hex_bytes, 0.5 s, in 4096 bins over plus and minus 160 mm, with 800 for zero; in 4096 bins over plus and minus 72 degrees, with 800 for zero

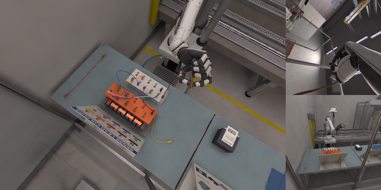R 223 562 256, -45 -30 -84, 86 -40 -31, 0, tips 25 51 155, 27 78 157, 9 62 93, -14 59 83, -31 58 75. Base. Camera 1113, 5 94 35, 100 -5 0

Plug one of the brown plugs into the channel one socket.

C538FF79E7338D6768FFF8008008007FA7E97F9800800800800800800800800800800800800
